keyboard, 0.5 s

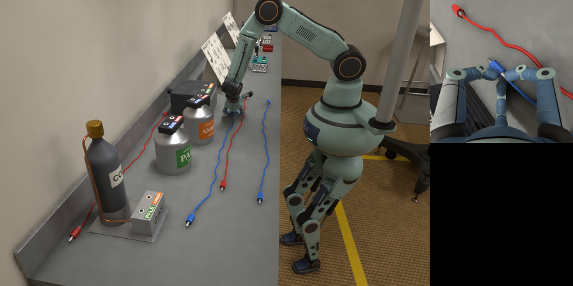R 108 680 1405, 12 76 64, -14 65 -75, 14, tips 0 -16 131, 13 7 130, -13 7 130. Base. Camera 1516, 0 53 85, 100 -1 0

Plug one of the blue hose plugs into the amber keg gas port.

> d3 f11 w12 x1 thumb 0 2 0 index -4 -3 0 middle 4 -2 0
